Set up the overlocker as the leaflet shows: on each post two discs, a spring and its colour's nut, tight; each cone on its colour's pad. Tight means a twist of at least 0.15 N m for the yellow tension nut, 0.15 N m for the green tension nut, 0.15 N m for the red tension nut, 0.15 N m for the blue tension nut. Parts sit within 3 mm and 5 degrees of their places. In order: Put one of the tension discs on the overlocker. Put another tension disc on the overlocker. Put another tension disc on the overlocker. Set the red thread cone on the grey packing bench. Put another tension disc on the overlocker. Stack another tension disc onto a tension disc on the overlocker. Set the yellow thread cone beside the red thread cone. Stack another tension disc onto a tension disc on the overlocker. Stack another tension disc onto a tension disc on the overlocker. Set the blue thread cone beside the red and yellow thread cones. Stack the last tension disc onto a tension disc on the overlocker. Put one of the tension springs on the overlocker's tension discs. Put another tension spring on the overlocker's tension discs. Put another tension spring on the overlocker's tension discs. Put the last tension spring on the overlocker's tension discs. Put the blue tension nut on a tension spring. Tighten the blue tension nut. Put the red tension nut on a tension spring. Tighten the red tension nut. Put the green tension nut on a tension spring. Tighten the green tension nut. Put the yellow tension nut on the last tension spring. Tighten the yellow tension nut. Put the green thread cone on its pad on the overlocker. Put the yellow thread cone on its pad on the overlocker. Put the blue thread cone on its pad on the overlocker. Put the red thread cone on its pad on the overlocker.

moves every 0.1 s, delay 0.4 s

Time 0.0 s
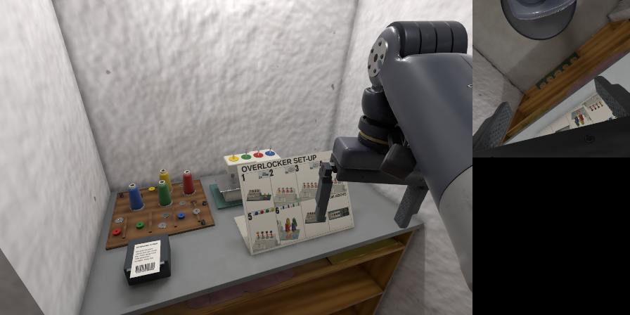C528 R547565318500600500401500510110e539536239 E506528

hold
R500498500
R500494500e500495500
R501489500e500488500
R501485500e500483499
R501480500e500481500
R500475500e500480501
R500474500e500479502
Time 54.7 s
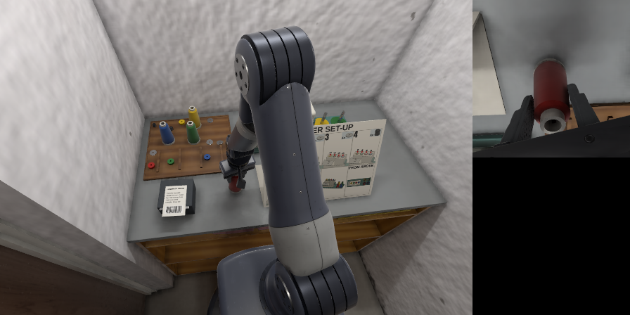C554 R498687359494599512408500460043e512549323 E493554

R501501499
R501502500
R501503501
R501503500
R502503500
R502502500
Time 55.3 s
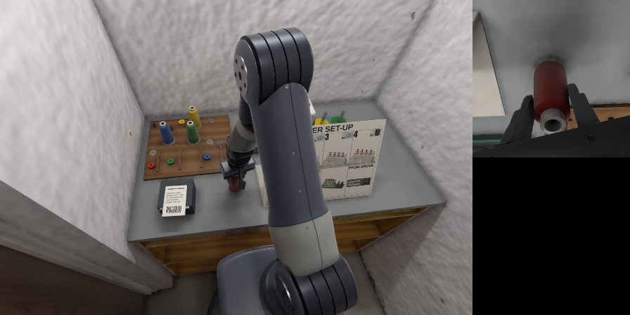C554 R498687359494599513408500460043e512550324 E493554

R501499499
hold
hold
hold
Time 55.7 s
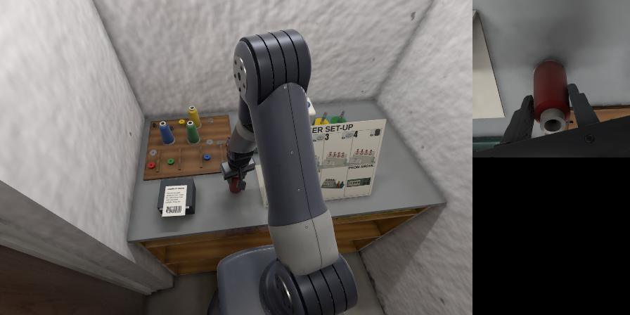C554 R498689360494599512408500460043e512551325 E493554

hold
hold
R500499500500500500514
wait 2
R501500499
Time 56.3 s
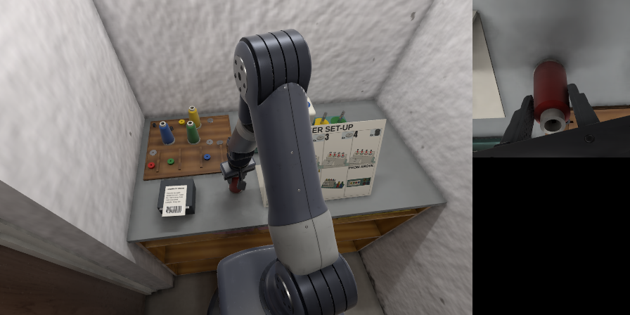C554 R498689360494599513408500460043e512551325 E493554

hold
hold
hold
hold
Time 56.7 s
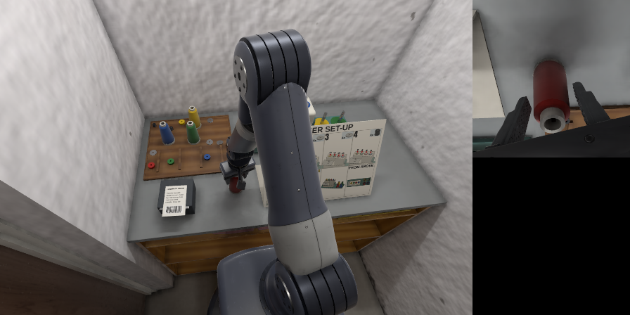C554 R498689360494599512408500460057e511551325 E493554

hold
R500500500
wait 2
R501490500
R501479500
R500466500
R499459503500500500484
R494469519498500500500
R488485537496501499500
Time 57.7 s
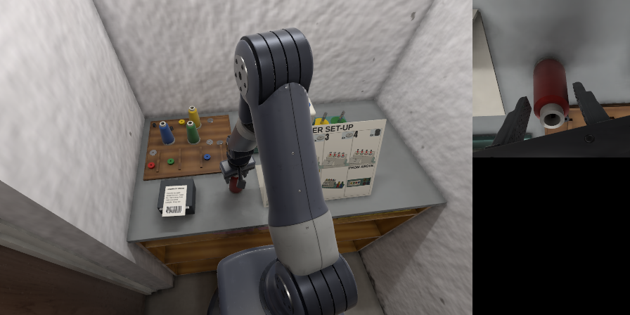C554 R498686360494599512408500460057e512550324 E493554

R485499546494502499500
R485505548494502499500
R486509547494501499500
R486510547494501499500
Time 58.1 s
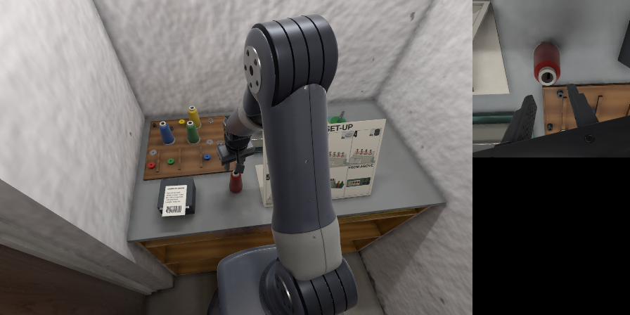C554 R496672366495599511408499460041e515542316 E493554

R486512547494502499500
R486514546494502499500
R486516544495502499500
R487517542495501499500
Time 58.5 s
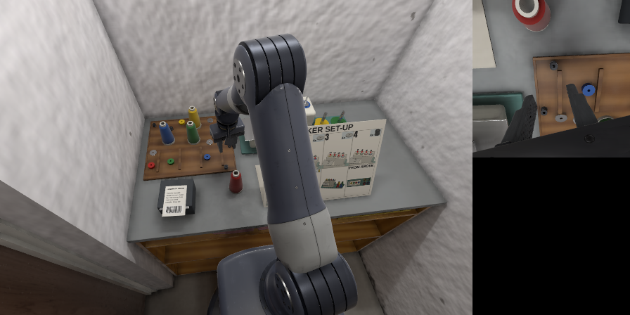C554 R489675387497600501407497462041e511554328 E493554

R489519536496501499500
R492520529497501500500
R494519521498501500500
R498518511
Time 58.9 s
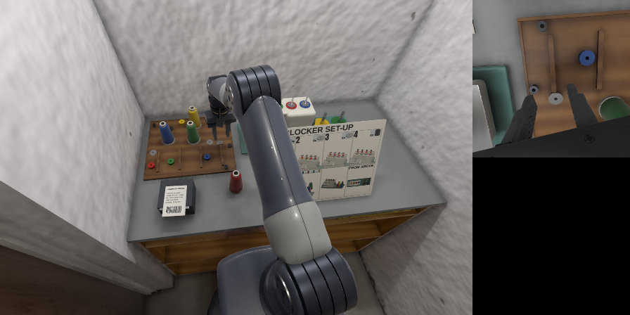C554 R482682407499600491406496466041e507575342 E493554

R500514503
R501506500
hold
R500499500500500500500
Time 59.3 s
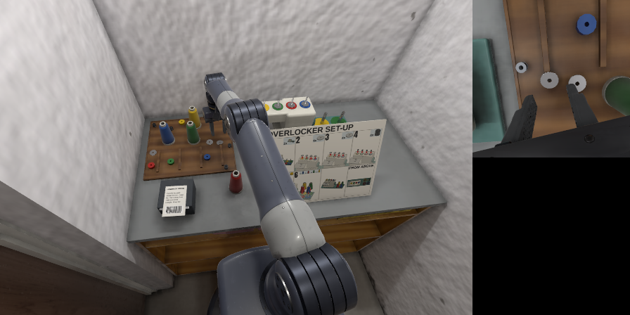C554 R479691418500599485406495467041e505603350 E493554

hold
hold
R502504496502500500500
R502511494503500500500
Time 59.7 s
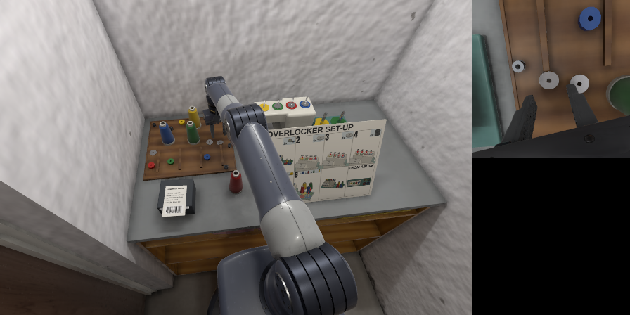C554 R479694418500599486406495467041e505607351 E493554

R502514494
R502515496501500501500
R502512497
R501508497
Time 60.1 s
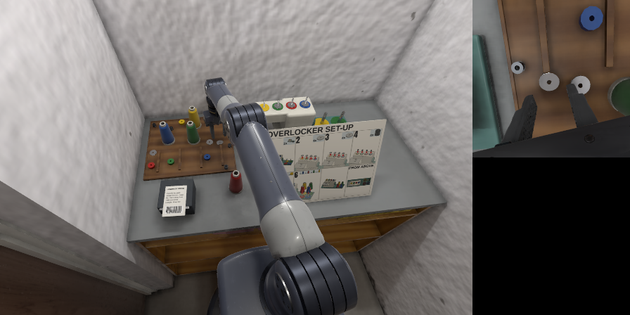C554 R479696417500599487406496467041e504607351 E493554

R501504498
hold
R501499499
R501499499500500500460
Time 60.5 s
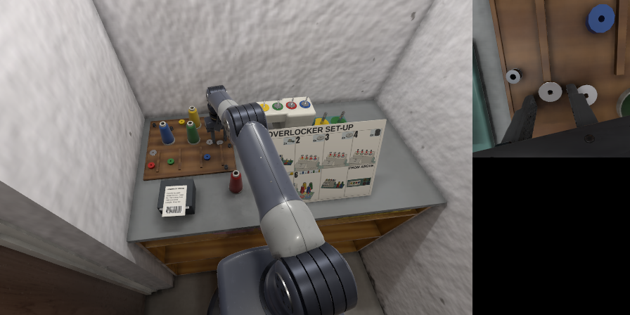C554 R479702416499599488406496467041e504606351 E493554

R500499499500500500460
R500499499500500500461
hold
hold
hold
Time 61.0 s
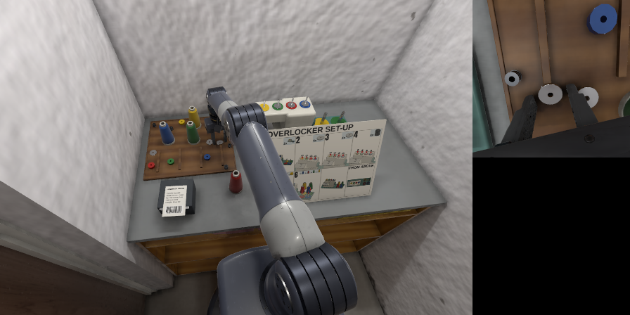C554 R479702416499599488406496467039e504607351 E493554

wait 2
R501492501
R501482503
R501469505501500500500
R502459506
